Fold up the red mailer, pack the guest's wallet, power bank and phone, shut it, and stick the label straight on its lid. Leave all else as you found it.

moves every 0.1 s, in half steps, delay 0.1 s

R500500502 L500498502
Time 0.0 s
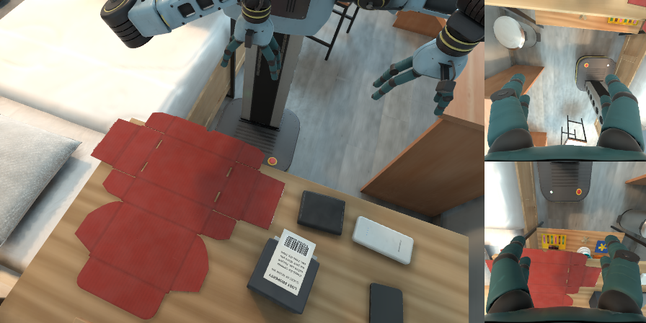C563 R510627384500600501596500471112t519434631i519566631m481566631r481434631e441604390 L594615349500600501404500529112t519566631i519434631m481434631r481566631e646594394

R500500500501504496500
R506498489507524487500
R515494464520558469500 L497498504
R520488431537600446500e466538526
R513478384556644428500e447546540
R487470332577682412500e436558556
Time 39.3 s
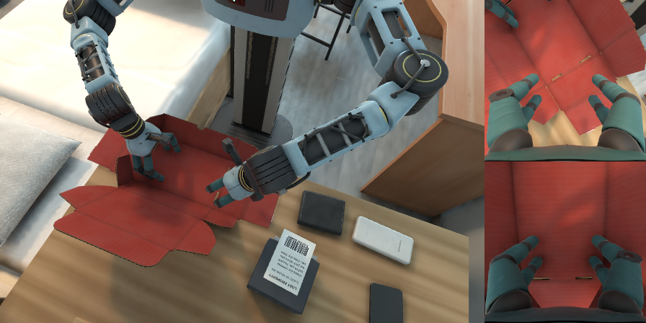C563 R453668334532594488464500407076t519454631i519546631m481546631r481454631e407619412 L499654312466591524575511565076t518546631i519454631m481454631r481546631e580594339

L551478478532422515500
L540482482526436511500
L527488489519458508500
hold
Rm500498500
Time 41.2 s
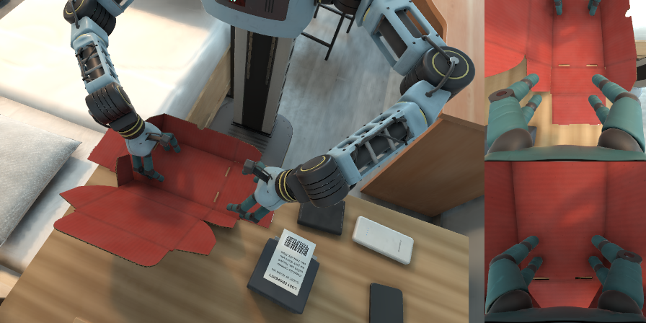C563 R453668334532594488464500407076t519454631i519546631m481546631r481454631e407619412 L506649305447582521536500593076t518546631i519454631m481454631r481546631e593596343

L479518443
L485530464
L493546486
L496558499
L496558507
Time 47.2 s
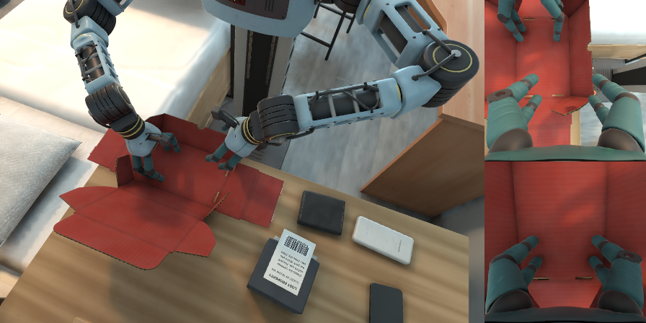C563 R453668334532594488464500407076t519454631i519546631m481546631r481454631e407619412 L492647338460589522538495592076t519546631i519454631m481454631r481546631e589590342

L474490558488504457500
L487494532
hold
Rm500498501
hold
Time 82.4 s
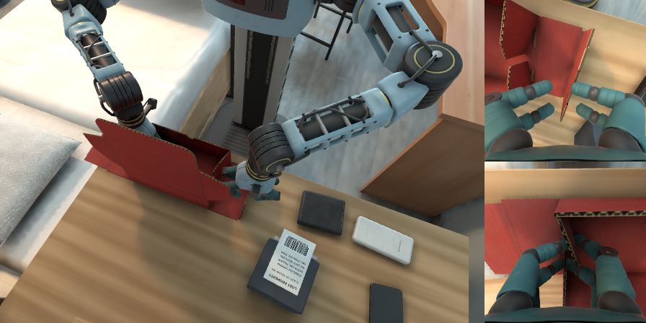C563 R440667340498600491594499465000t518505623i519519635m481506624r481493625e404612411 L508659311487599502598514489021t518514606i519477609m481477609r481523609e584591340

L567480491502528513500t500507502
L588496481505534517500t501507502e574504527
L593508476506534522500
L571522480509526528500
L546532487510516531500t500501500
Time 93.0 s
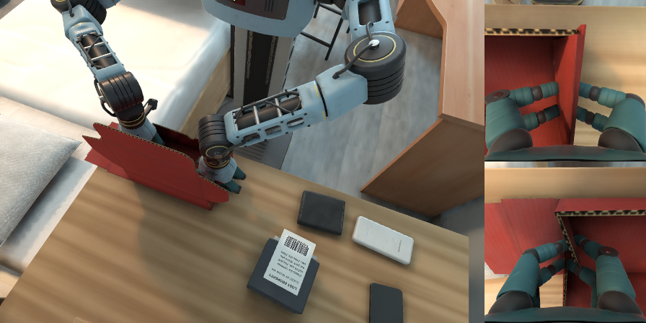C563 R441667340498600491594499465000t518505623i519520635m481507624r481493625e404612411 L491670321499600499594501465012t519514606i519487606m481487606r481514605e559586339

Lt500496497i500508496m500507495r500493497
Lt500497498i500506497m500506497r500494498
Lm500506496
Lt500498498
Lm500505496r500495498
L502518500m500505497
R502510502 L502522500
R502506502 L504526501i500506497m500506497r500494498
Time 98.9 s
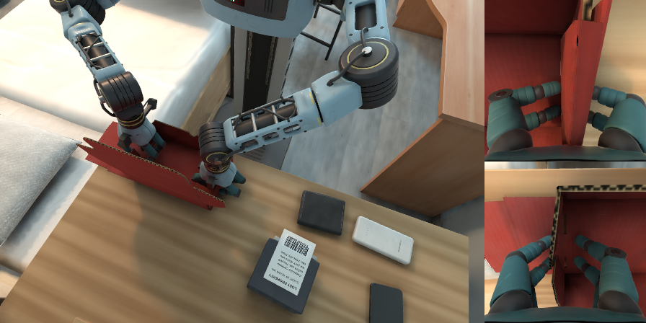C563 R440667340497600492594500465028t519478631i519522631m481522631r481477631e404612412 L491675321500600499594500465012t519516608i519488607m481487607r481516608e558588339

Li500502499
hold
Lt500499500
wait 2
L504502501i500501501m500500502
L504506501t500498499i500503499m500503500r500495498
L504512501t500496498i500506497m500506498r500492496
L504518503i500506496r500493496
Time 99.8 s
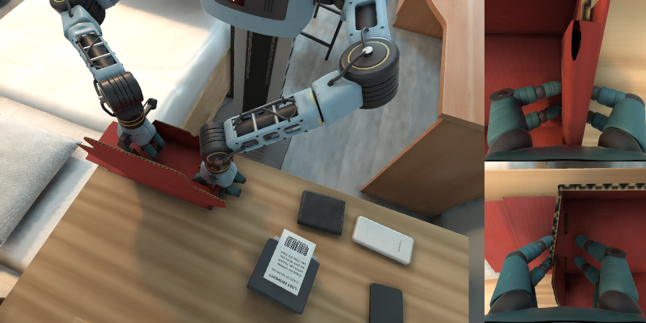C563 R440667340497600492594500465028t519478631i519522631m481522631r481477631e404612412 L492676321500600499594500465009t519515608i519490607m481488607r481515608e558588339

L504524503t500496499i500505498
L501528504t500498500i500502500m500501500r500496499
L501528504i500501501m500500501r500498500
Lt500500501i500500501m500498501r500499500
Li500499501m500498502r500499501
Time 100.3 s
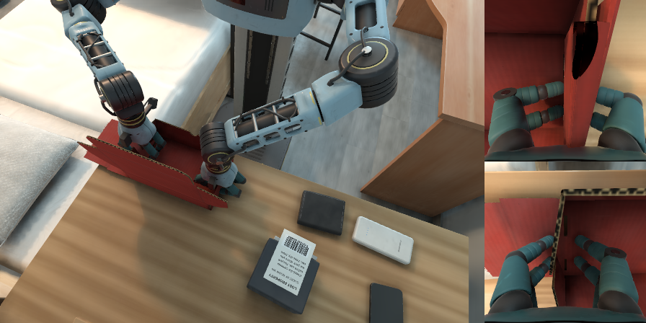C563 R440667341497600492594500465028t519478631i519522631m481522631r481477631e404612411 L492676321500600499594500465005t519514607i519492607m481491606r481513607e558589339

Lt500501501i500498501m500498502r500500501
R500500498 Lm500498501
L504526503
L504520503i500499501m500499501
L504506501i500501500m500501500r500499500
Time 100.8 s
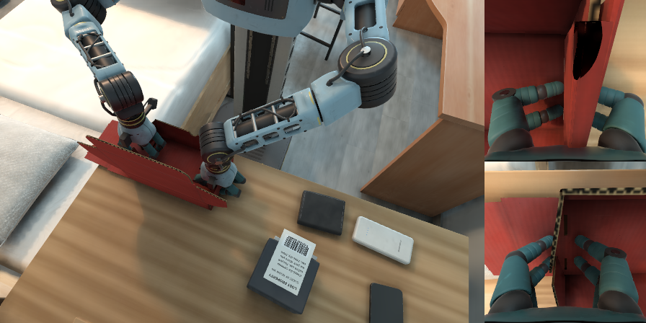C563 R440667341497600492594500465028t519478631i519522631m481522631r481477631e404612411 L492676321500600499594500465008t519515609i519491607m481490607r481515609e558589339

L504498501t500502500i500498500m500498500r500502500
L504496503
L505496503i500499500
Lt500499500
L504498503i500496501m500497501r500499500
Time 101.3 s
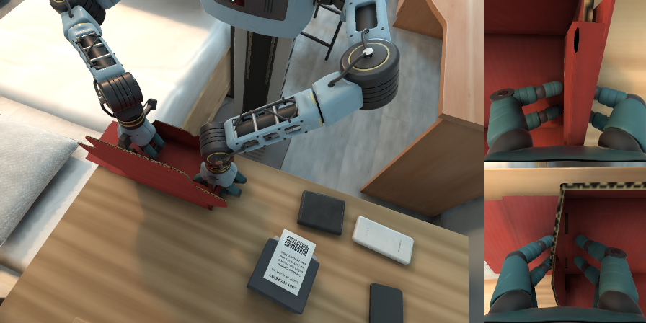C563 R440667340497600492594500465028t519478631i519522631m481522631r481477631e404612411 L492676321500600499594500465011t519517609i519489607m481488607r481517609e559588339

hold
hold
Li500498500
Li500502501m500503501r500496500
L500502502t500496497i500506497m500505497r500494496
L500504502t500492494i500512492m500511492r500488491
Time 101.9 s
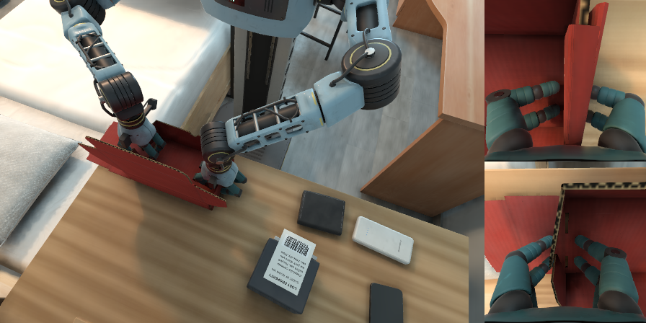C563 R440667340497600492594500465028t519478631i519522631m481522631r481477631e404612411 L492675321500600499594500465013t519516609i519487608m481487608r481515609e559588338

L498510502t500489492i500514488m500514488r500485487
L498516502t500493495i500510493m500509493r500488491
L498520502t500493497i500508495m500508496r500489493
L499526504t500495498i500506497m500506497r500491495
hold
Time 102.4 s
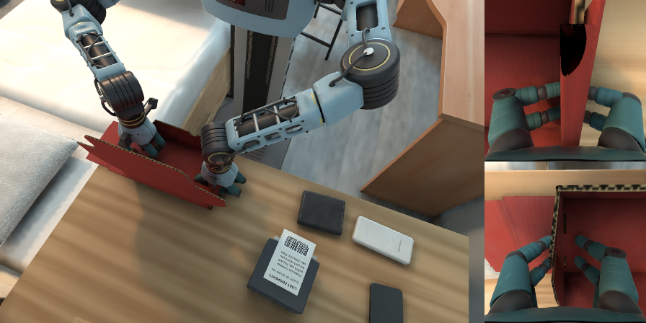C563 R441667341497600492594500465028t519478631i519522631m481522631r481476631e404612411 L492676321499600499594500465004t519512606i519492605m481492605r481512607e559589339

L499526504i500505497m500505497r500492495
Lt500496499m500504498r500493496
Li500504498
hold
Lm500503499r500494497
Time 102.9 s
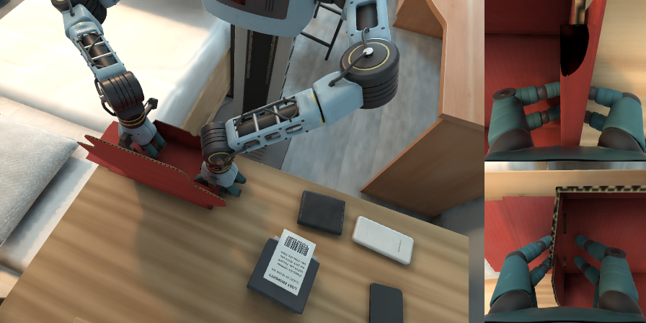C563 R441667341497600492594500465028t519478631i519522631m481522631r481476631e404612411 L492676321499600499594500465004t519512606i519492606m481492605r481512607e559589339

Lt500497499i500503498
Rt500505499i500495499m500495499r500503499
Rt500513497i500484495m500484495r500514496
Rt500520493i500472488m500473488r500526489
Rt500523489i500467482m500468482r500533483
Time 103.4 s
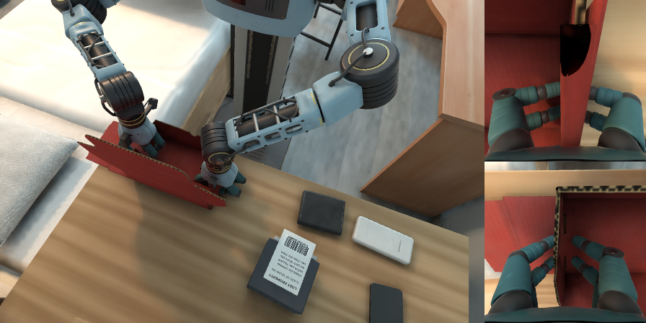C563 R441667341497600492594500465012t519485629i519514629m481513629r481483629e404612411 L492676321499600499594500465004t519512606i519492606m481492606r481512607e559589339

Rt500516492i500477486m500477486r500524487
Rt500516493i500479488m500480489r500522489
Rr500521489
hold
Ri500478486m500479487r500522487
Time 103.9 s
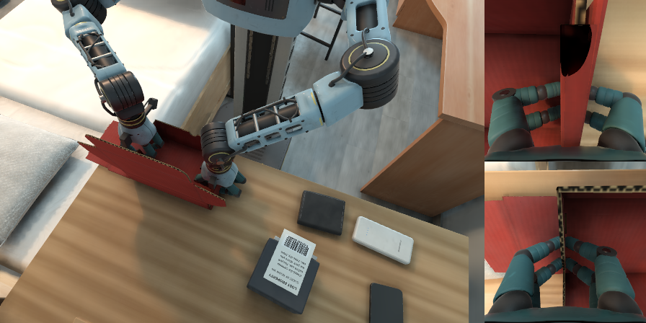C563 R441667341497600492594500465000t519492628i519505627m481504626r481491627e404612411 L492676321499600499594500465004t519512606i519492606m481492606r481512607e559589339

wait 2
L501516504500502500500t500498499i500502499m500502499r500497498
L505506503t500501500i500501500m500500499r500501500
R500502498 L505500503t500502500i500498500m500498500r500502500
R500502498 L505498503500502500500r500501500
R502506498
R504510501
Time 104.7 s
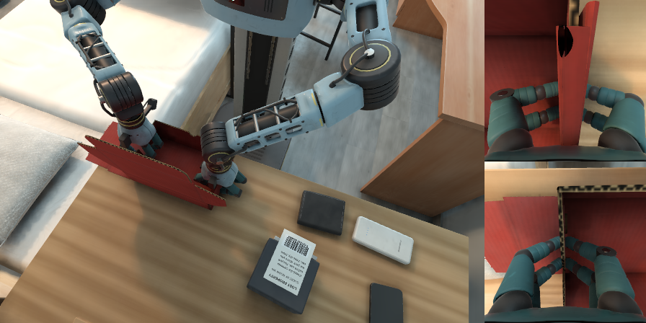C563 R440667340497600492594500465000t519492628i519505627m481504626r481491627e404612411 L492676321500600500593500464008t519514607i519490606m481490606r481514607e559589338

Lt500499500
R502512502
L502500500i500501499
hold
hold
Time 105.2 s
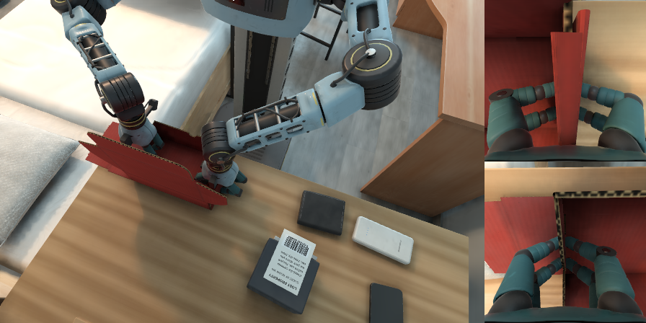C563 R441668340497600492594500465000t518492628i519505627m481504626r481491627e404612411 L493676321500600499593500464008t519513607i519489606m481489606r481514607e560589338

Lr500499500
R500512502 Li500502499m500501500
R500514502
R500516502
R500516502 Lm500501499
R500516502
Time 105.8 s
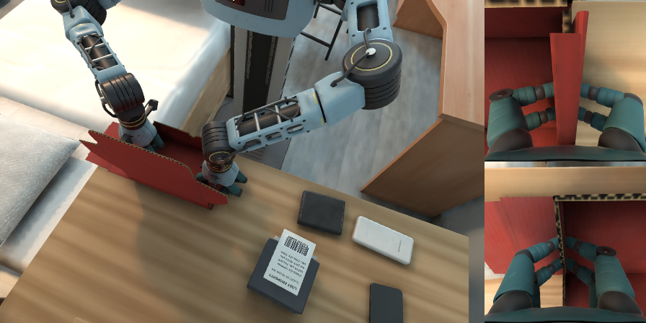C563 R441668340497600491594500465000t518492628i519505627m481504626r481491627e404612411 L493675321500600499593500464008t519513607i519489606m481489606r481513607e560589338

hold
hold
Li500502498
hold
Lm500501499
Lt500502502i500499502m500498502r500501501
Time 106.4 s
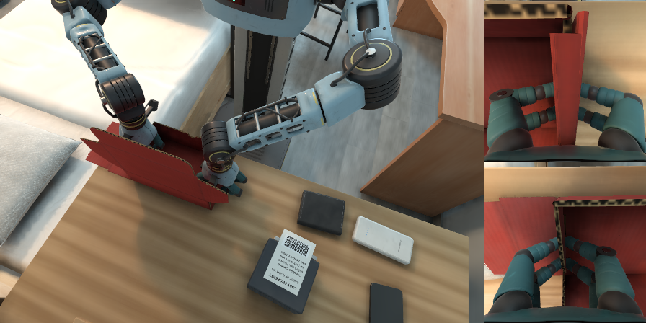C563 R441668340497600491594500465000t518492628i519505627m481504626r481491627e404612411 L493675321500600499593500464009t519514607i519489607m481489606r481514607e560589338

L500502498t500501502i500500502m500500502r500499501
Lt500499500i500502500m500502500r500497499
L498506498t500497499i500504499m500504499r500495498
L498508498t500499501i500497502m500497502r500501502
L500512500
L500518500t500501502i500495503m500495503
L498520500e490504500
L498524500m500498501
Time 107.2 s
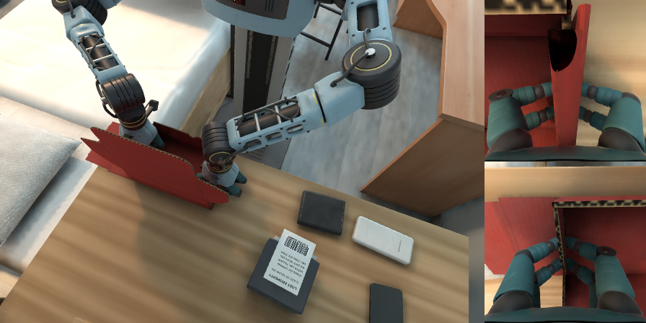C563 R441668340497600491594500465000t518492628i519505627m481504626r481491627e404612411 L493676321499600499593500464010t519513609i519488608m481487608r481514609e559589338

Li500496503
Lm500497503
Li500495504r500500499
Li500495505m500496504
Lt500500499i500494505r500499499
hold
R498502498500500500500 Li500494505m500495504r500499500
Rt501515492i499477485r499521488 Li500493506m500495505
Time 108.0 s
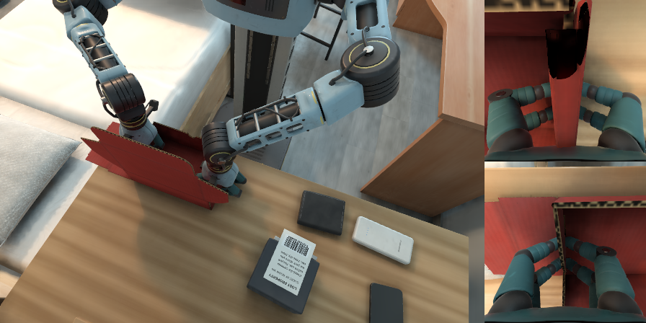C563 R441668340497600491594500465000t518492628i519505627m481504626r481491627e404613411 L492676321499600499593501463010t519514609i519488607m481488607r481514609e559589339

hold
Lm500494505
Li500492507
R498502498 Lm500494506
Lm500493506
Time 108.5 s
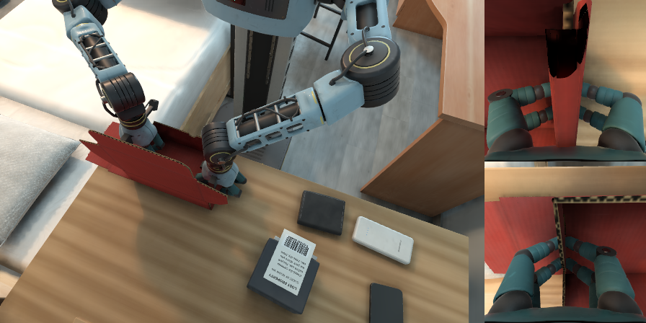C563 R441668340497600491594500465000t518492628i519505627m481504626r481491627e404613411 L492676321499600499593501463010t519514609i519488607m481488608r481514609e559589339

Li500491508
hold
R498502498i499477485m499480488r499521488 Lm500492507
Li500490508
hold
Lm500491507
Rt500514493i499479487m499482489r499520489 Lt500500501i500489509
Rt500506497i500490495m500491496r500509496
Rt500499500i500501500m500501500r500499500
Rt500497500i500502500m500503500r500498500 L500524500m500490507r500499499
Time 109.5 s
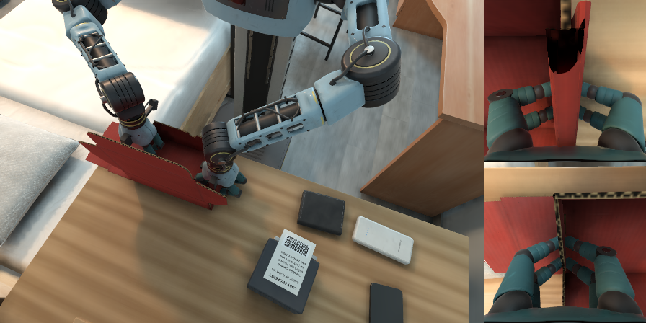C563 R441667340497600491594500465000t519492628i519505627m481505627r481491627e404612411 L492676321498600499593501463010t519514609i519488608m481488608r481514609e559589339

Rt500496500i500504500m500504500r500496500 Li500488509
Rt500485502i500517502m500517502r500485502
R500502498t500476502i500526503m500525503r500475502 Lm500490508
Rt500481502i500522503m500523503r500479502 Lm500489508r500499500
Ri500514502m500515502r500486502 Li500487510
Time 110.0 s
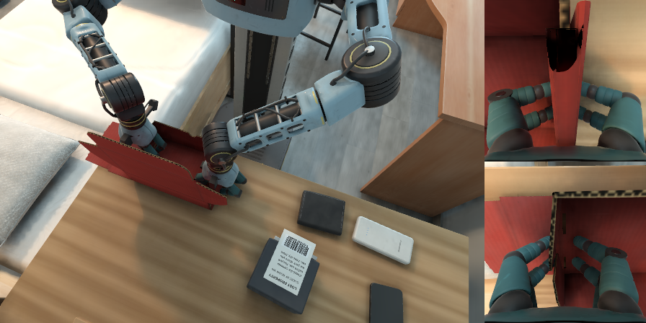C563 R441668340497600491594500465035t519473630i519523629m481523629r481474630e404612411 L492676321498600499593501463010t519514610i519487608m481487608r481513609e559589338

Rt500497501i500507501r500496501
hold
R498494500
R498484502502500500500m500501500 Li500486510m500488508
R497462504502504500500
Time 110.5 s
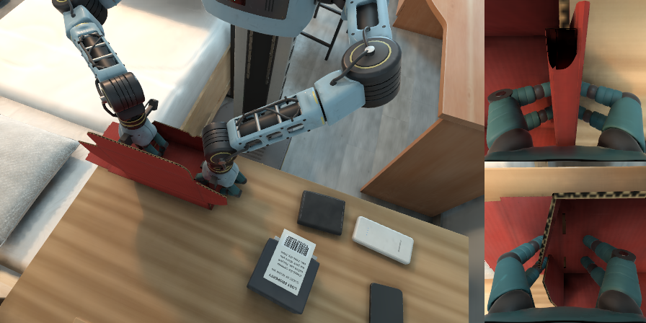C563 R441667340497600491594500465051t519466631i519533631m481533631r481466631e404612411 L492676321498600499593501463010t519514610i519487608m481487608r481513609e559589338

R498440502502510498500
R489438502503530495500
R479450504504556491500
R470468506507578487500 Li500486511
R464482507507590485500 Li500485511m500487509r500500499
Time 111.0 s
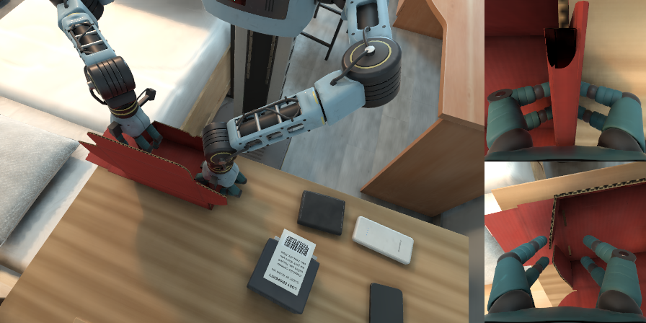C563 R439657341498600493585498447051t519466631i519534631m481533631r481466631e403609411 L492676321498600499593501463011t519514610i519487608m481487608r481513609e559589339

R462488509507594485500
R461490510507596485500
R461492512507596485500e485498523 Lr500500501
R461494512507596485500 Lr500500501
R461494512507596485500
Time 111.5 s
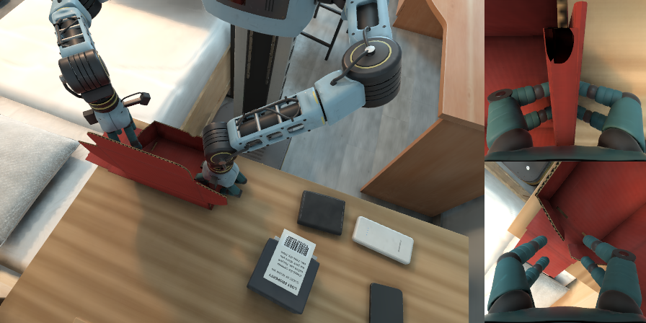C563 R431654344506600496534495406051t519466631i519534631m481533631r481466631e401610415 L493676321498600499593501463011t519514610i519487609m481487609r481513609e559589339

R461494512507594485500 Li500484511
R465492511507588487500 Lm500487509
R467492510506578489500 L498524500500498498500
R476494505506556491500 Lm500486509
hold
